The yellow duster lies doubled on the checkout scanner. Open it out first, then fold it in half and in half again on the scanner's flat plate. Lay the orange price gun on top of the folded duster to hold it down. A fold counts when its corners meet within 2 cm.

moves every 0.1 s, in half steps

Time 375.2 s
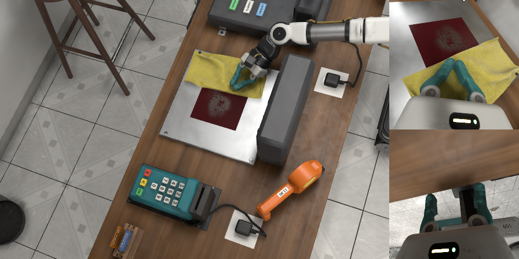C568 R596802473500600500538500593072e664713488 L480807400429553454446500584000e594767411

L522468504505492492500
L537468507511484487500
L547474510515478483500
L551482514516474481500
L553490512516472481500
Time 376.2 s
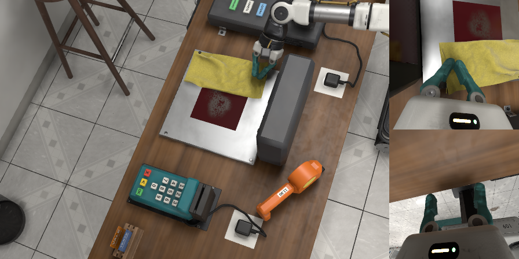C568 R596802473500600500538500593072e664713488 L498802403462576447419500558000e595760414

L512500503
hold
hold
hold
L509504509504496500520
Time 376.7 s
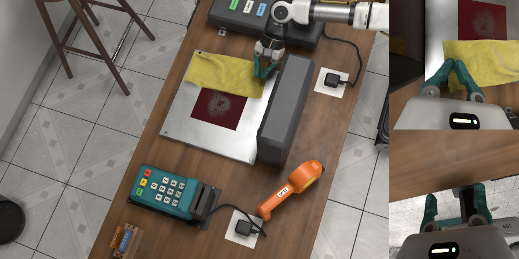C568 R596802473500600500538500593072e664713488 L499802404464576446417500556000e595761414

L511512517510494499500
L513518517510492501500
L511520513508492501500
L509518509506494501500
L507516507504496502500
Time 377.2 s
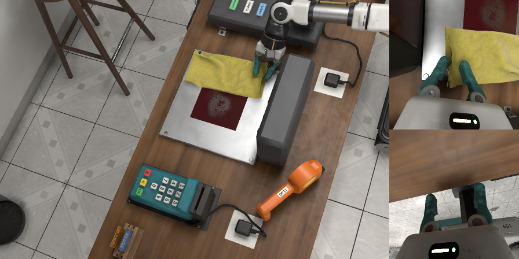C568 R596802473500600500538500593072e664713488 L501807407467580450414496551020e595762415

L506512503502498502500
L504508502
hold
hold
hold
L502502502500500500490
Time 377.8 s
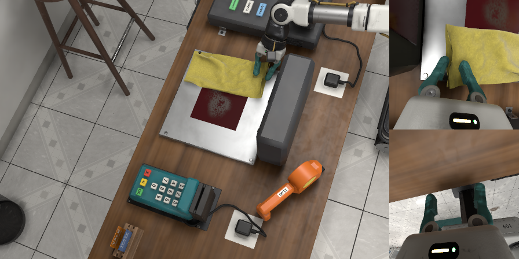C568 R596802473500600500538500593072e664713488 L501809407467580450413495550020e595762414

L502502502500500500490
L500502502500500500490
hold
L500502502500500500492
L502502502500500500495
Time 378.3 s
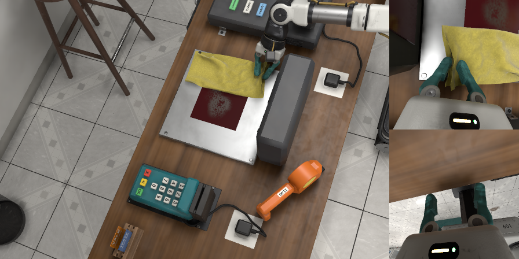C568 R596802473500600500538500593072e664713488 L500809407467580450413495550010e595764416

L504502502500502500495
L504502500500502500495
L504502500
hold
hold
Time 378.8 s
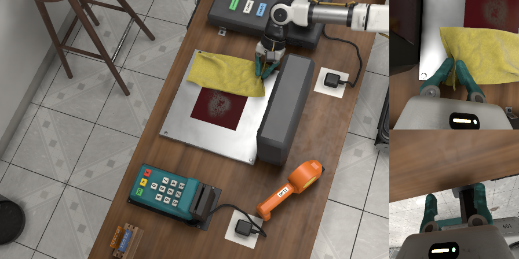C568 R596802473500600500538500593072e664713488 L500809408466580450414495550002e595763415

hold
hold
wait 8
L502494500
L502486502502502500500
L502478502502502502500
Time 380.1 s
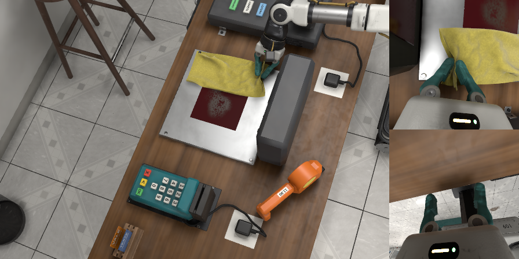C568 R596802473500600500538500593072e664713488 L500808408466580451414495551002e595763415

L502474502502502504500
L502476502502504504500
L502480502
L502488502
hold
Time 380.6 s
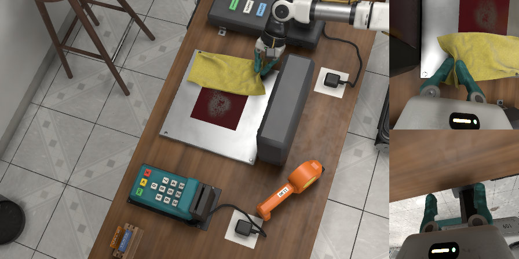C568 R596802473500600500538500593072e664713488 L500803408464580453415492552002e595759413

hold
hold
hold
hold
hold
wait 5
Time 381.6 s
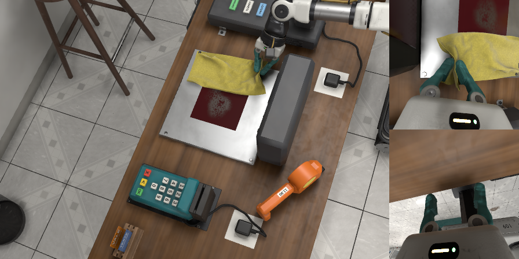C568 R596802473500600500538500593072e664713488 L500804408464580453415492552002e595759413

hold
hold
hold
hold
hold
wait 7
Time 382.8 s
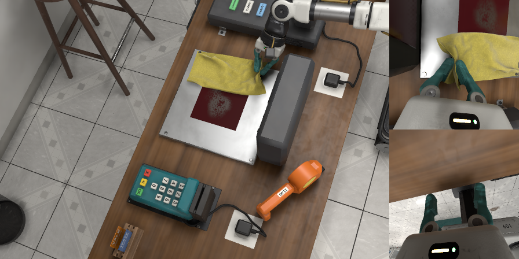C568 R596802473500600500538500593072e664713488 L500804408464580453415492552002e595759413

hold
hold
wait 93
L504494500502500502500
L504486500
L504474498502498504500
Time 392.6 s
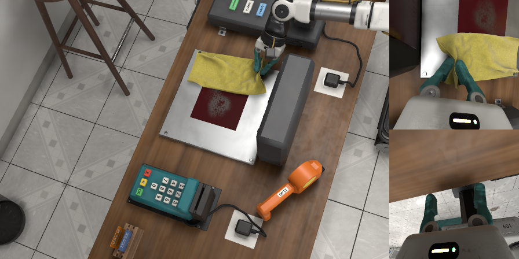C568 R596802473500600500538500593072e664713488 L500802408463581454415491552002e596758413

L502464498502498504500
L502456496504498506500
L502454496504498506500
L501450494503498508500
L501452494503498508500
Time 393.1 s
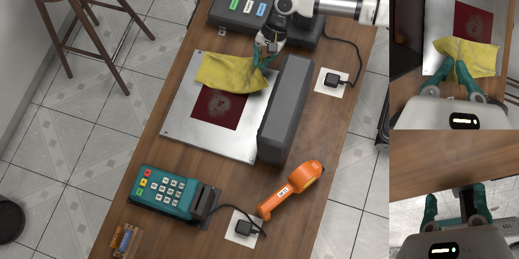C568 R596802473500600500538500593072e664713488 L499791406460580455415485550002e597754411

L501452492501498508500
L503454488501496506500
L505452488501496506500
L507454487
L511456485498496504500
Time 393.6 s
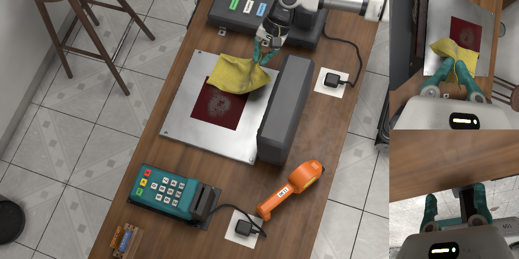C568 R596802473500600500538500593072e664713488 L499780403457578455414481548002e598749410

L511462487
L511470489
L507482493500498500500
hold
hold
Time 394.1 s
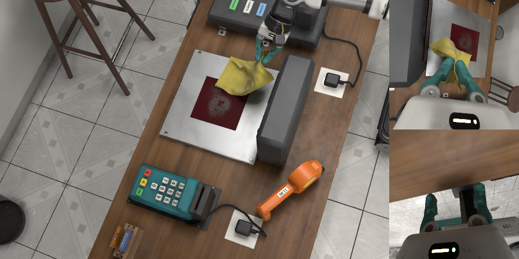C568 R596802473500600500538500593072e664713488 L500775401457578454414480546002e599747410

L504498502
hold
hold
hold
hold
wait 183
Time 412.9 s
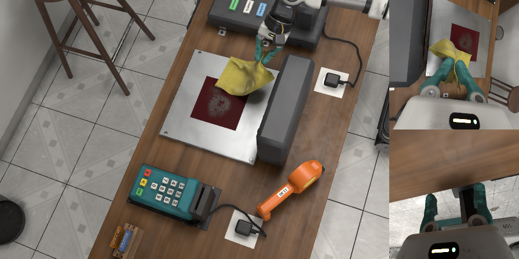C568 R596802473500600500538500593072e664713488 L500775401457578454414480546002e599747410

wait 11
L504494498498504500500
L501490494496508500500
L499484490496512498500
L497482488494514499500
L497480486494516499500
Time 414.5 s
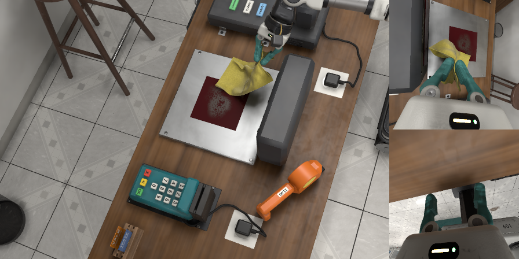C568 R596802473500600500538500593072e664713488 L499773399455577455417483553002e600746408

L497480484492518499500
L499482486494514499500
L501488490496510498500
L502492496
hold
